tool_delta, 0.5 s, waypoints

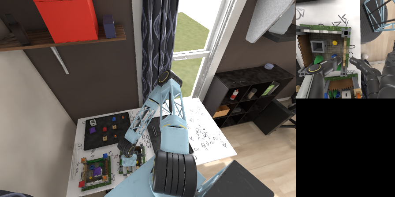R -125 1048 334, 1 100 -6, 7 -6 -100, 23, tips 0 -24 176, 30 122 160, 0 22 178, -30 124 157. Base. Camera 1166, 0 72 69, 100 0 0

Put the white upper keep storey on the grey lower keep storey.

R493492488500500500503t500497500i500504496m500502500r500500500 B500500500
